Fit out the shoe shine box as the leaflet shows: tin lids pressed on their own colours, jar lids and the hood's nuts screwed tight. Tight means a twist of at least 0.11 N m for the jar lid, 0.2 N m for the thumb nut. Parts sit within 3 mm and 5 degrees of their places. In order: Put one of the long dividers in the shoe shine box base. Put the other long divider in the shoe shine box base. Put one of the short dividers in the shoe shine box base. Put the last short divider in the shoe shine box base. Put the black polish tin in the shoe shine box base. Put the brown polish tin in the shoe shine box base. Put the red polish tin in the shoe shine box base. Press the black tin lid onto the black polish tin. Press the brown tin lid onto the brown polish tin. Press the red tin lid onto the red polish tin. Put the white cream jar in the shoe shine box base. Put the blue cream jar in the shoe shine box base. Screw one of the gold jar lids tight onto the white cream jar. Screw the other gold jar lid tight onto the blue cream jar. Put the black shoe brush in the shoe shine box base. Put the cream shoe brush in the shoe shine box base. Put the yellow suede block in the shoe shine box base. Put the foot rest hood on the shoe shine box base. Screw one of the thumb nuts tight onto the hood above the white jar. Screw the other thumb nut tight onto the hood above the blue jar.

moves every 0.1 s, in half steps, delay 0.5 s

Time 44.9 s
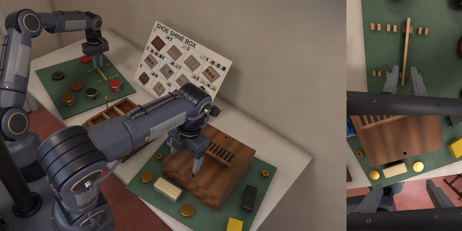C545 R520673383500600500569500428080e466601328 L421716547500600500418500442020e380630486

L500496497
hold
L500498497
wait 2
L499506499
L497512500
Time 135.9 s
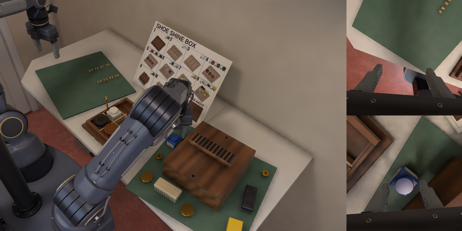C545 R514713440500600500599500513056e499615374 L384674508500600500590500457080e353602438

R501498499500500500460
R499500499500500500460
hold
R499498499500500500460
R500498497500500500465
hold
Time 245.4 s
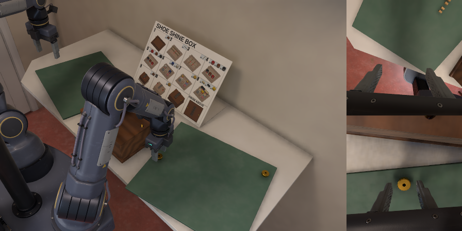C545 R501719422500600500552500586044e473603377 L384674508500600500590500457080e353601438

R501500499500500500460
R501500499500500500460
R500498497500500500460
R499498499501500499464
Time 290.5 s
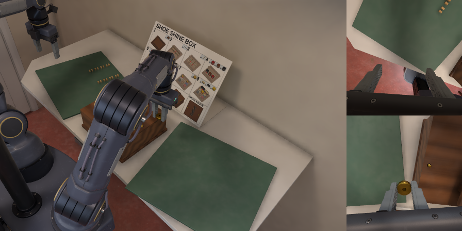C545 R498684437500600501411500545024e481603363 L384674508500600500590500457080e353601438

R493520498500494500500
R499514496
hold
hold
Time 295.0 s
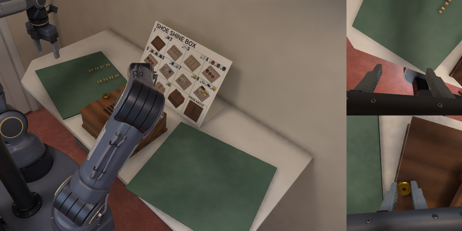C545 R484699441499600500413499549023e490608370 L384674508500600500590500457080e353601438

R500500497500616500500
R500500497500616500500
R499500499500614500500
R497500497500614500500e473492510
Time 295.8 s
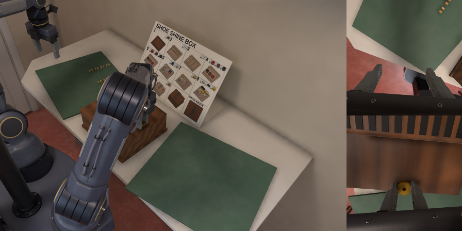C545 R484699441500600500563499578023e481604371 L384674508500600500590500457080e353601438

R499498499500614500500
R499498499500614500500
R497498500500614500500
R497498500500616500500
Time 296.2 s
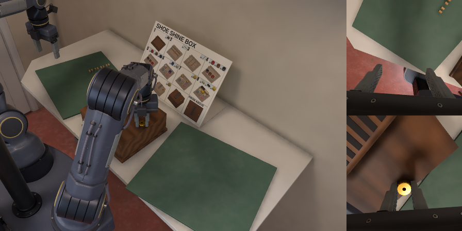C545 R484699441500600500600500502023e476603373 L384674508500600500590500457080e353601438

R497498500500614500500e466496511
R499498501500616500500
R499498501500612500500
R499498501500614500500
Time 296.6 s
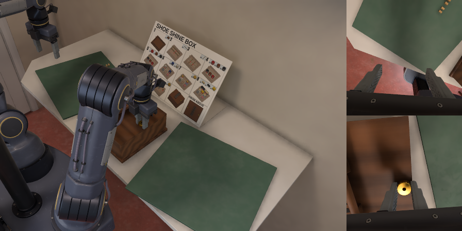C545 R483699441500600499565499424023e471601374 L384674508500600500590500457080e353601438

R499498501500616500500
R500498500500616500500
R500498500500614500500
R501498499500616500500
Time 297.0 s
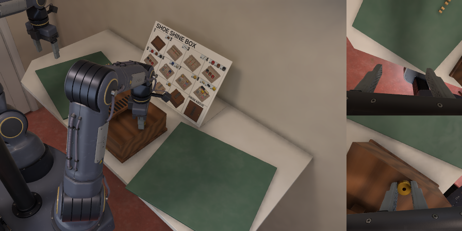C545 R483699441499600500485499401023e464601377 L384674508500600500590500457080e353601438

R501498499500616500500
R501498499500604500514e444512526
R500498497500566500512
R500498497500526500500
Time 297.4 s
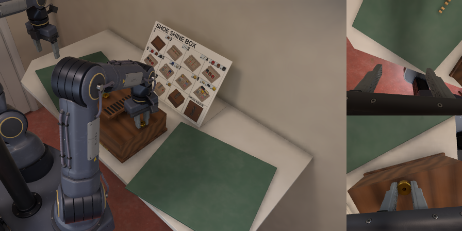C545 R484700441499600500409499458023e455601380 L384674508500600500590500457080e353601438

hold
R500498497
hold
R500500497500490500500
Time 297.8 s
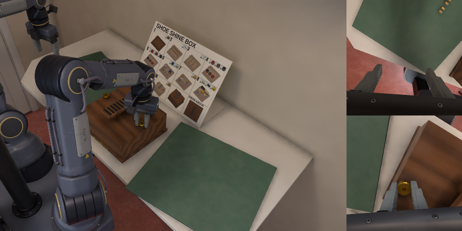C545 R484700441499600500403499526023e447602384 L384674508500600500590500457080e353601438

R500500497500452500500
R499500496500410500500
R499500496500390500500
R500500497500388500500
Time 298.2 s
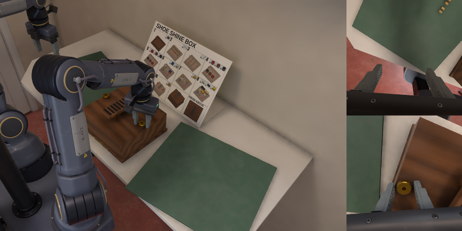C545 R484699441499600501405499530035e445603385 L384674508500600500590500457080e353602438

R500498497500388500500
R500498497500390500500
R500498497500388500500
R500498497501388501500
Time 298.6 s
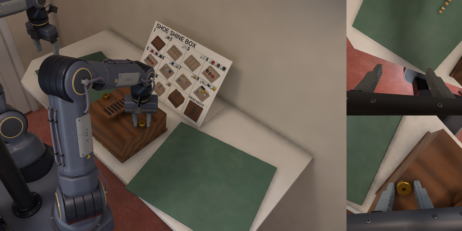C545 R483700441499600500403499475035e451601382 L384674508500600500590500457080e353602438

R500498497501388501500
R500498497500388500500
R500500497500390500500
R501500499500390500500
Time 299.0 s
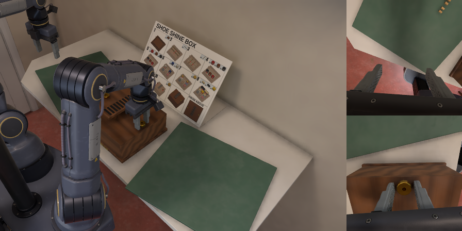C545 R483700441500600499446499416035e458601379 L384674508500600500590500457080e353602438

R501498499500390500500
R500498497500388500500
R500500497501390501500e520502495
R500500497501388501500
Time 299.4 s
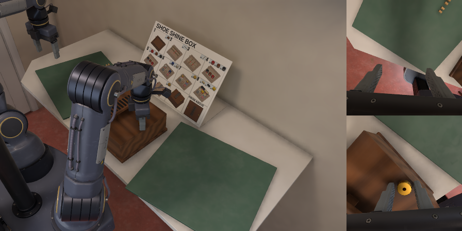C545 R483699441500600499529499404035e466601376 L384674508500600500590500457080e353602438

R497498497500386500500
R499498496500388500500
R500498497500390500500
R500498497501388499500
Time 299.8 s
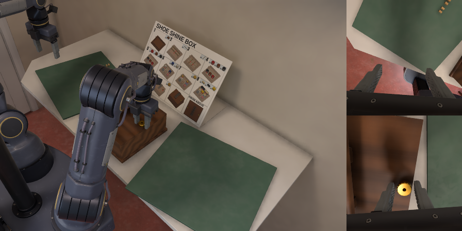C545 R484700441500600500591500458035e472602374 L384674508500600500590500457080e353602438

R501498499501388499500
R500500497500388500500
R500500497500390500500
R500500497500388500500
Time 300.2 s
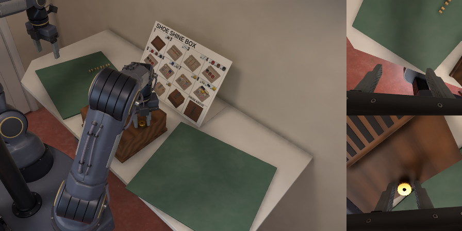C545 R484699441500600500592500540035e477603373 L384674508500600500590500457080e353601438

R500498497500390500500
R499498499500390500500
R500498500500388500500
R501500499501388501500e516508499
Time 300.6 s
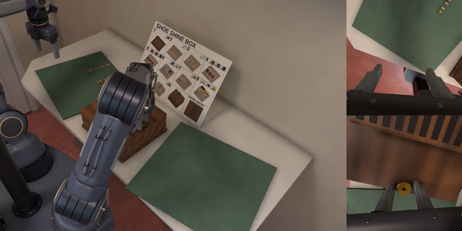C545 R484699441500600500519500598035e483605371 L384674508500600500590500457080e353601438

R500500497501388501500
R500500497500394500500
R500500497500418500500
R499498499500450500500
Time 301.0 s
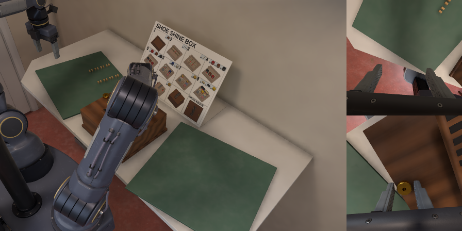C545 R484699441500600500448500585035e486606371 L384674508500600500590500457080e353601438

R497500497500462500500e523514497
R497500497500464500500e558536497
R500500497500464500500e586560497
R501500499500466500465e592574500
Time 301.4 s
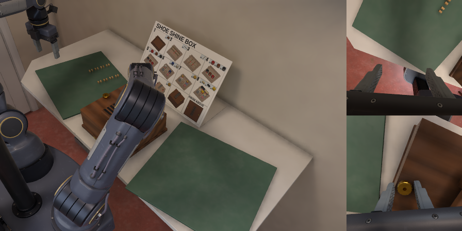C545 R484700441499600500402500521035e490608370 L384674508500600500590500457080e353601438

R501498499501478501500e562556501
hold
hold
hold
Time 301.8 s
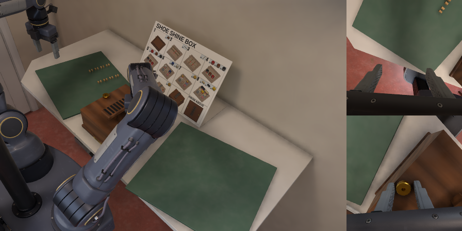C545 R483700441500600499400500491035e497612370 L384674508500600500590500457080e353601438

hold
hold
hold
R499498499501548499500
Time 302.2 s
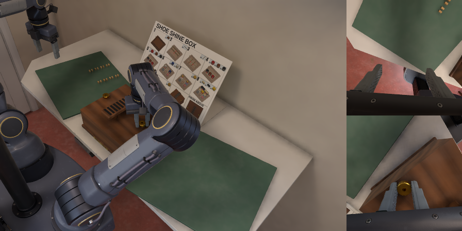C545 R484700441499600500403499477025e510623370 L384674508500600500590500457080e353601438

R499498499501594499500
R499498499500612500500
R500498497499612499500
R500498497499612499500
R500498497500612500500
R500498497500612500500
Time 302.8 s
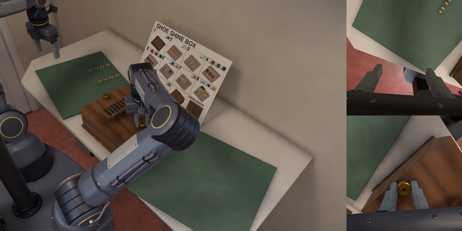C545 R484700441499600500400499502025e507620369 L384674508500600500590500457080e353601438

R500498497500614500500
R500498497500612500500e482488504
R500498497499612499500
R500498497500612500500
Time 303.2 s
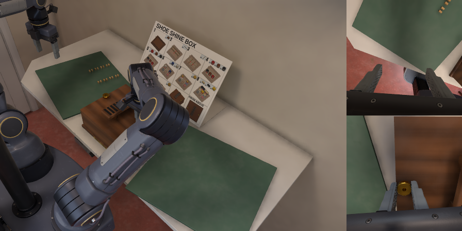C545 R484700441499600500428499569025e503616369 L384674508500600500590500457080e353601438

R499498499500612500500
R499498499499610501500
R499498499500612500500
R499498499500610500500
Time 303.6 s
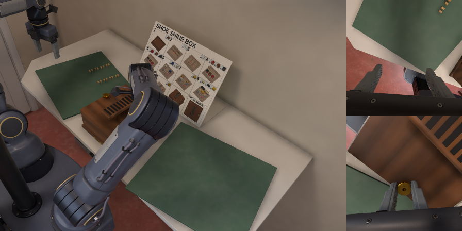C545 R484700441500600501504499600025e498612369 L384674508500600500590500457080e353601438

R500498500500610500500
R500498500500610500500
R499498499500614500500
R499498499500610500500
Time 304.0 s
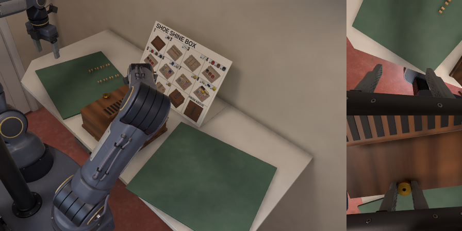C545 R484700441500600500584500554025e491608370 L384674508500600500590500457080e353601438

R500498497500614500500
R499496499500612500500
R499496499500612500500
R499496499500612500500
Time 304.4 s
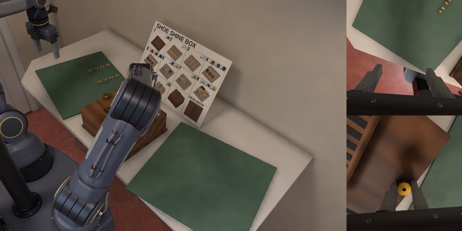C545 R484700441500600500598500482025e487607371 L384674508500600500590500457080e353601438

R499496499500614500500e486496503
R499496499500612500500
R499496499500612500500
R499496499500612500500
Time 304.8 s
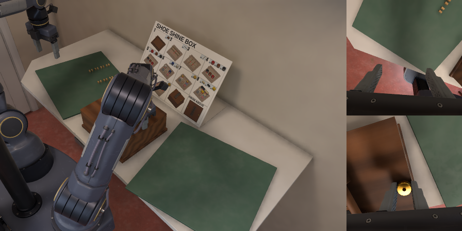C545 R483700441500600499552500414025e483605372 L384674508500600500590500457080e353601438

R499496499500610500500
R499496499500610500500
R500498497500608500500
R500496497500584500500
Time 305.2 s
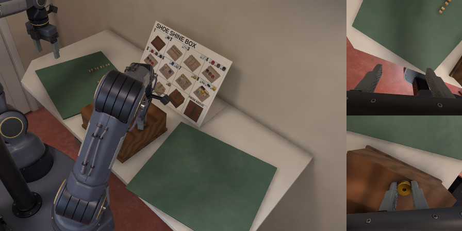C545 R484700441500600500470499405025e479603372 L384674508500600500590500457080e353601438

R500496497500560500500e473496510
R500498497500548500500e452494516
R500498497500546500500e425496529
R500496497500540500514e416498531
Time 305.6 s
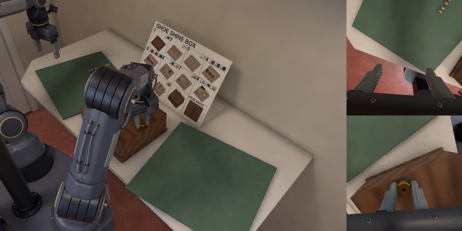C545 R484700441499600500408499460025e474602374 L384674508500600500590500457080e353601438

R500496497499522499510
hold
hold
R500498497500500500500
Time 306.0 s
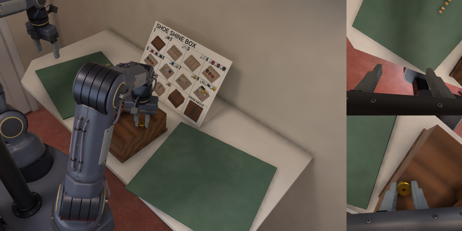C545 R484700441499600500401499511025e467601376 L384674508500600500590500457080e353601438

hold
R500500497500486500500e493502504
R500500497500444500500e499502501
R500498497500404500500
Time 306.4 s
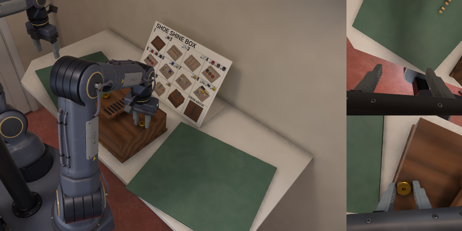C545 R484700441499600500405499530035e456601380 L384674508500600500590500457080e353601438

R500498497500390500500
R500498497500388500500
R500498497501386501500
R500498497501386501500
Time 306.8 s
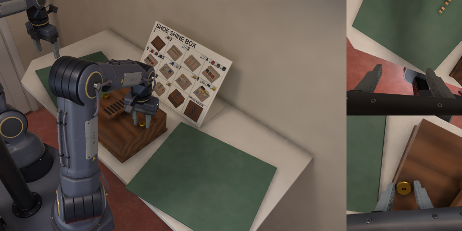C545 R483700441499600500401500511035e455601380 L384674508500600500590500457080e353601438

R500498497500390500500
R500500497500388500500
R499500499500388500500
R499500499500390500500
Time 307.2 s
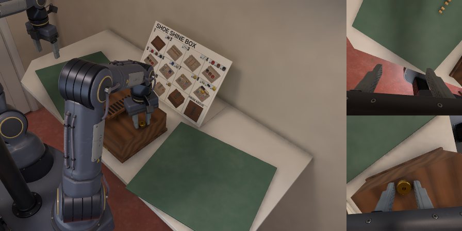C545 R483699441500600499419499441035e461601378 L384674508500600500590500457080e353601438

R500500497501388501500
R501498496501386501500
R500498497500386500500
R500498497500390500500
